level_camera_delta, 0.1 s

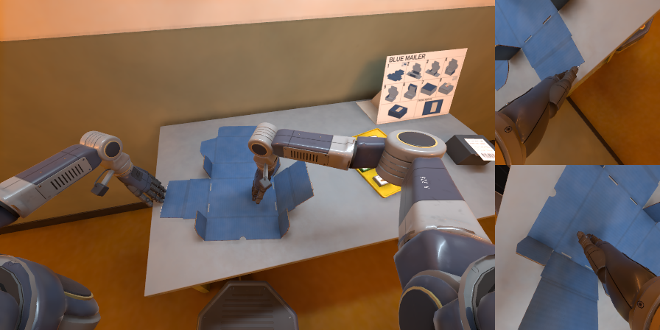R 108 583 336, 71 70 -4, -70 71 5, 29, tips 55 104 74, 27 144 97, 5 152 104, -18 145 98, -39 120 88. L -398 599 323, -59 81 -6, -80 -59 -10, 25, tips 56 -104 74, 26 -141 100, 5 -147 109, -17 -145 97, -39 -121 88. Base. Head 0 53. Camera 656, 0 79 61, 100 0 0

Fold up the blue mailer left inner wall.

R501507499498500494503t500500500i500500500m497506493l499502497 L501514500500500491506t500500500i500498497m499489487r500500500l499498497 B500500500
